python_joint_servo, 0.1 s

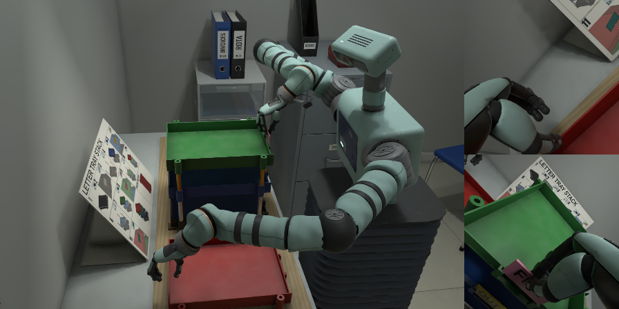R joints 116 49 -64 132 124 -123 147, 368 -28 287, 3 0 -100, 100 7 3, 0, tips 13 31 104, 17 42 105, 4 43 105. L joints 76 68 -69 73 86 -58 50, 663 370 92, 0 0 -100, -100 -6 0, 29, tips 12 -18 104, 18 -60 105, 4 -60 105. Torso joints 216. Base. Camera 564 1072 888, -7 -85 -53, -100 6 3
right.servo_j([2.017, 0.858, -1.114, 2.311, 2.171, -2.145, 2.557])
right.gripper.move(0.000)
right.move_thumb(0.013, 0.031, 0.104)
right.move_index(0.017, 0.042, 0.105)
right.move_middle(0.004, 0.043, 0.105)
left.servo_j([1.320, 1.182, -1.201, 1.282, 1.509, -1.007, 0.865])
left.gripper.move(0.029)
left.move_thumb(0.012, -0.018, 0.104)
left.move_index(0.018, -0.060, 0.105)
left.move_middle(0.004, -0.060, 0.105)
torso.move(0.216)
base.move(0.000, 0.000, 0.000)

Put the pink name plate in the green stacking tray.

right.servo_j([2.041, 0.852, -1.142, 2.344, 2.133, -2.157, 2.607])
right.move_thumb(0.015, 0.043, 0.100)
right.move_index(0.017, 0.033, 0.102)
right.move_middle(0.004, 0.039, 0.104)
left.servo_j([1.319, 1.182, -1.201, 1.284, 1.508, -1.006, 0.867])
left.move_middle(0.004, -0.059, 0.105)
